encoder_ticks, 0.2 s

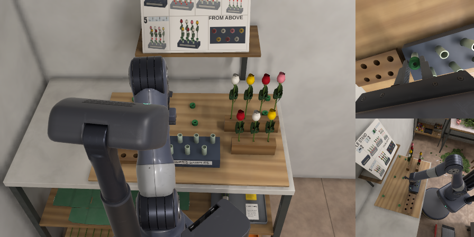R joints 40 40 94 0 47 5, 393 -278 908, 0 0 -100, -71 -71 0, 25. Torso joints 529. Base. Camera -423 293 2014, 54 -43 -72, -66 -75 -5
2501,2498,3115,2046,2579,2109,25,529,0,0,2048

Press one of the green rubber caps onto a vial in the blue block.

2502,2505,3116,2047,2571,2107,0,529,0,0,2048
